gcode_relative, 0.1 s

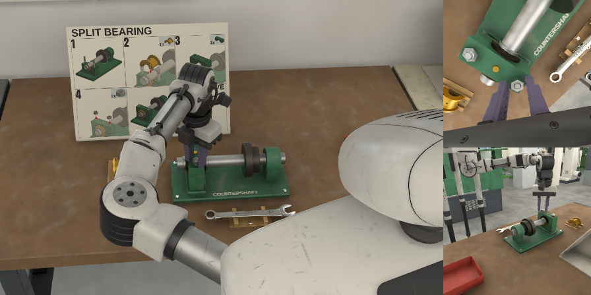R 794 13 1001, 0 0 -100, -85 -52 0, 26. Camera -80 343 1908, 67 -30 -68, -39 -92 3

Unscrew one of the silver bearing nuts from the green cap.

G91 G1 X0.0 Y0.0 Z0.0 A0.0 B0.1 C-11.6 S26.1
